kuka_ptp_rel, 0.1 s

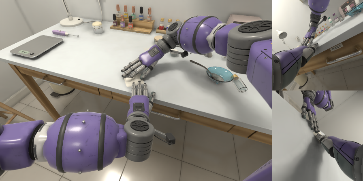R joints -57 138 72 44 155 -74 -124, 639 -270 736, 28 22 -93, -22 96 16, 29, tips 56 104 74, 27 143 97, 4 154 102, -17 145 97. L joints 108 3 -107 107 4 -79 96, 471 -183 702, 36 -18 -92, -82 40 -40, 33, tips 55 -104 73, 27 -146 93, 4 -158 96, -18 -149 93. Torso joints 245. Camera 204 -33 1128, 63 -30 -71, -42 -91 0

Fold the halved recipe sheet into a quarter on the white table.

R: PTP_REL {A1 0.58, A2 0.38, A3 0.05, A4 -0.76, A5 -0.08, A6 -0.77, A7 0.38}
R: GRIP(25.8)
L: PTP_REL {A1 0.45, A2 0.24, A3 0.65, A4 0.96, A5 0.63, A6 -0.68, A7 -0.44}
L: GRIP(16.2)
L: SET_index({index_x 0.2, index_y 1.7, index_z 0.8})
